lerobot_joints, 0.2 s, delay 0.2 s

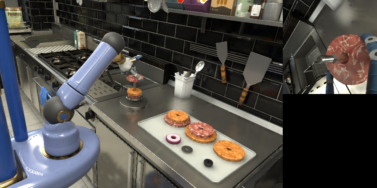R joints 3 44 57 92 -95 51 -99, 658 301 208, 75 7 -66, -63 -20 -75, 142, tips 0 -112 126, 70 37 147, -45 26 147. Torso joints 591. Base. Camera -184 -760 673, 59 69 -41, 78 -63 6
{"j1.pos": 3.0, "j2.pos": 44.4, "j3.pos": 57.1, "j4.pos": 91.8, "j5.pos": -95.3, "j6.pos": 50.9, "j7.pos": -99.3, "grip.pos": 100, "thumb_x.pos": 0.0, "thumb_y.pos": -111.8, "thumb_z.pos": 126.0, "index_x.pos": 69.9, "index_y.pos": 37.1, "index_z.pos": 147.3, "middle_x.pos": -44.7, "middle_y.pos": 25.8, "middle_z.pos": 147.4, "t1.pos": 590.7, "forward.pos": 0.0, "left.pos": 0.0, "turn_left.pos": 0.0}

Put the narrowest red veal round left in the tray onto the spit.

{"j1.pos": 0.8, "j2.pos": 49.3, "j3.pos": 52.5, "j4.pos": 95.0, "j5.pos": -105.0, "j6.pos": 49.3, "j7.pos": -89.4, "grip.pos": 92, "thumb_x.pos": 0.0, "thumb_y.pos": -112.1, "thumb_z.pos": 125.6, "index_x.pos": 46.2, "index_y.pos": 30.2, "index_z.pos": 152.6, "middle_x.pos": -20.7, "middle_y.pos": 23.5, "middle_z.pos": 144.1, "t1.pos": 590.4, "forward.pos": 0.1, "left.pos": 0.0, "turn_left.pos": 0.0}
